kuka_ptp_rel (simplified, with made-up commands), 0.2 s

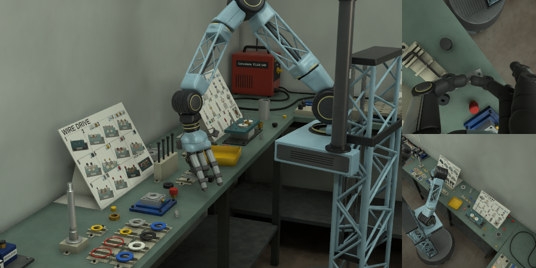R joints -20 38 45 116 -31 48 -67, 358 447 52, -12 -10 -99, -86 50 6, 3, tips 0 -15 157, 30 98 175, 0 11 159, -30 99 175. Torso joints 480. Base. Camera -812 2098 809, 55 -78 -28, -82 -57 -1

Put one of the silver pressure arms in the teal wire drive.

PTP_REL {A1 6.11, A2 -5.10, A3 2.12, A4 2.29, A5 4.55, A6 1.31, A7 -1.34}
GRIP(0.0)
SET_index({index_x 0.0, index_y -2.4, index_z 0.9})
